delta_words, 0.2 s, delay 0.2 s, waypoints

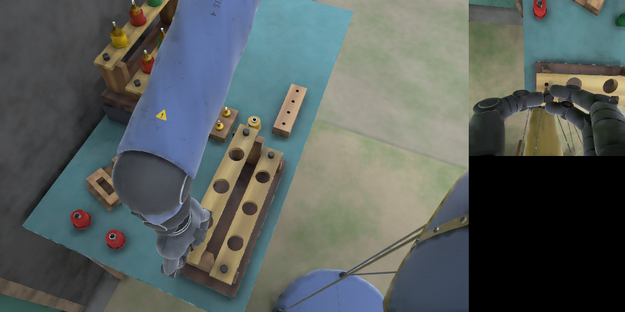R -82 720 204, 3 100 6, 39 -7 92, 4, tips 0 -16 158, 15 14 160, -15 8 159. Base. Camera 944, 2 86 50, 100 -2 0

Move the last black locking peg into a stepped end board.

R down 17 away 2 tipaway 2 ccw 1 tipleft 1 close 4t500503499i500495498m500498499 B500500500
